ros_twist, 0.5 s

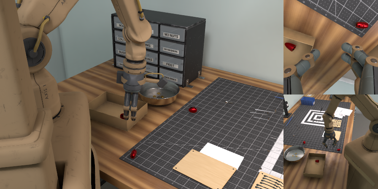R 209 -216 96, 0 9 -100, -97 22 2, 33, tips 0 -24 122, 10 23 123, -10 23 123. Camera -516 -147 536, 87 -12 -47, -14 -99 -1

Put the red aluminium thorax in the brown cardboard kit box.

twist: {linear: {x: -0.099, y: -0.003, z: -0.028}, angular: {x: 0.02, y: -0.03, z: 0.16}}
gripper: {position: 0.033}
thumb: {thumb_x: 0.000, thumb_y: 0.000, thumb_z: 0.000}
index: {index_x: 0.000, index_y: 0.000, index_z: 0.000}
middle: {middle_x: 0.000, middle_y: 0.000, middle_z: 0.000}
